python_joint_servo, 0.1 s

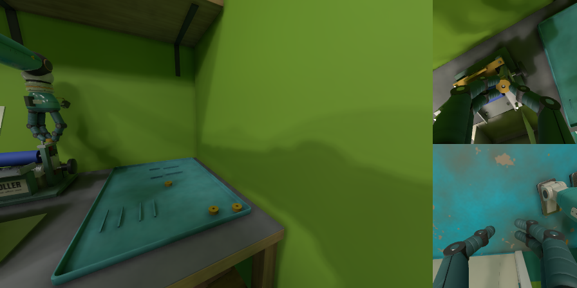R joints -1 34 -76 53 -31 -18 37, -83 -337 347, 0 0 -100, 34 94 0, 33, tips 0 -26 146, 12 24 147, -12 24 147. L joints 122 130 -123 47 -74 87 -110, 104 823 974, 0 0 -100, 68 -74 0, 13, tips 0 15 144, 12 -16 145, -12 -15 145. Torso joints 449. Base. Head 46 11. Camera 170 67 1047, 68 70 -19, 72 -70 0
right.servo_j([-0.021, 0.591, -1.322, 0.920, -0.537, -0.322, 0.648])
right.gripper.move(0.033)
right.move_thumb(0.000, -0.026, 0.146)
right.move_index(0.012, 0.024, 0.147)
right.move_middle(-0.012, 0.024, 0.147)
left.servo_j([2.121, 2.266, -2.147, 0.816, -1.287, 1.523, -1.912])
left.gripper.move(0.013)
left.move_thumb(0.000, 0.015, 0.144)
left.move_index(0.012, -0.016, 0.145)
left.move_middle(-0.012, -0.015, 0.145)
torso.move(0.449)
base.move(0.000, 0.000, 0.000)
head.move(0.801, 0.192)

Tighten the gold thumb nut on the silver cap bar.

right.servo_j([-0.021, 0.590, -1.322, 0.919, -0.537, -0.321, 0.648])
left.servo_j([2.145, 2.275, -2.138, 0.816, -1.315, 1.533, -2.411])
left.gripper.move(0.000)
left.move_thumb(0.000, -0.008, 0.132)
left.move_index(0.012, 0.003, 0.137)
left.move_middle(-0.012, 0.003, 0.137)
head.move(0.801, 0.191)
